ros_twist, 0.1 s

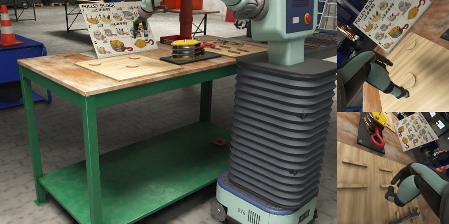R 414 -222 974, 0 -1 -100, 65 76 0, 0, tips 15 30 91, 15 49 92, 5 36 62. L 425 494 995, 0 -1 -100, -100 0 0, 48, tips 13 2 105, 12 -81 106, 5 -37 62. Base. Camera -866 1477 1248, 70 -62 -35, -66 -75 1

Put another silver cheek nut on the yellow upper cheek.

right_twist: {linear: {x: 0.000, y: 0.000, z: 0.000}, angular: {x: 0.00, y: 0.00, z: 0.00}}
right_gripper: {position: 0.000}
right_thumb: {thumb_x: 0.000, thumb_y: 0.000, thumb_z: 0.000}
right_index: {index_x: 0.000, index_y: 0.000, index_z: 0.000}
right_middle: {middle_x: 0.000, middle_y: 0.000, middle_z: 0.000}
left_twist: {linear: {x: 0.000, y: 0.000, z: 0.000}, angular: {x: 0.00, y: 0.00, z: 0.00}}
left_gripper: {position: 0.048}
left_thumb: {thumb_x: 0.000, thumb_y: 0.000, thumb_z: 0.000}
left_index: {index_x: 0.000, index_y: 0.000, index_z: 0.000}
left_middle: {middle_x: 0.000, middle_y: 0.000, middle_z: 0.000}
cmd_vel: {linear: {x: 0.000, y: 0.000}, angular: {z: 0.00}}
